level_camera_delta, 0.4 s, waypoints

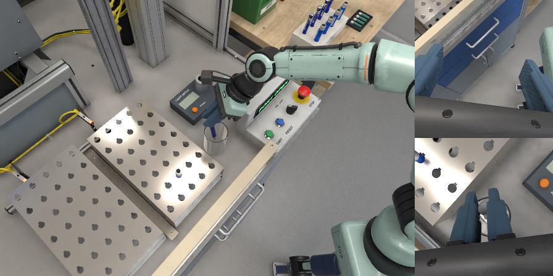R 28 653 388, -49 87 -9, -18 0 98, 14. L 204 490 -112, -10 63 77, 97 23 -7, 94. Camera 1675, 3 89 45, 100 -4 0

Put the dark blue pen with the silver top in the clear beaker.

R493539498502500492493 L500500500
